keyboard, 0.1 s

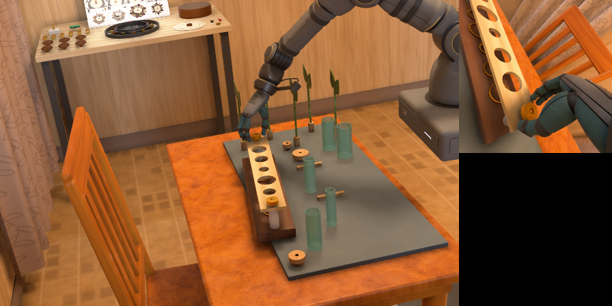R -8 728 1614, 0 100 0, -82 0 -57, 39, tips 13 15 104, 18 66 106, 4 67 105. Base. Camera 845, -5 43 90, 99 11 0

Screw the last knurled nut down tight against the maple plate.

> f1 q4 x3 thumb 0 3 0 middle 0 1 0
